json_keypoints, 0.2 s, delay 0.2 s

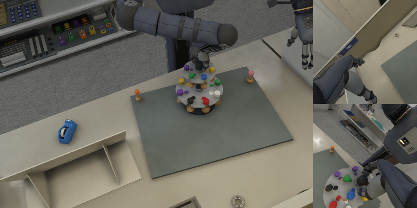R 446 -55 241, -2 -2 -100, -95 -31 3, 41, tips 15 19 124, 24 74 125, 6 75 125, -10 40 66, -21 39 60. L 570 251 303, 0 0 -100, -100 0 0, 96, tips 15 12 123, 21 -106 124, 4 -106 125, -13 -107 122, -28 -104 102. Camera 1250 -313 1045, -63 6 -77, 21 97 -10
{"right": {"points": [449.0, -52.7, 360.5, 475.0, -45.5, 239.6, 417.2, -64.7, 241.4], "thumb": [15.0, 18.5, 124.5], "index": [23.6, 74.2, 125.1], "middle": [6.4, 74.7, 125.3], "ring": [-10.2, 40.0, 66.0], "little": [-21.1, 38.7, 59.7]}, "left": {"points": [569.8, 250.9, 422.6, 511.7, 250.8, 302.7, 627.7, 250.9, 302.6], "thumb": [15.0, 12.0, 123.1], "index": [21.1, -105.7, 124.2], "middle": [4.0, -106.2, 125.3], "ring": [-12.5, -106.9, 121.5], "little": [-28.1, -104.4, 102.2]}}

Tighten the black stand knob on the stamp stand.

{"right": {"points": [449.4, -53.0, 360.2, 472.7, -47.2, 239.6, 421.3, -64.3, 241.0], "thumb": [15.0, 23.5, 124.5], "index": [23.6, 70.2, 125.1], "middle": [6.4, 69.7, 125.3], "ring": [-10.3, 39.9, 66.0], "little": [-20.8, 38.6, 59.7]}, "left": {"points": [570.5, 250.1, 422.4, 512.4, 250.1, 302.5, 628.4, 250.2, 302.4]}}
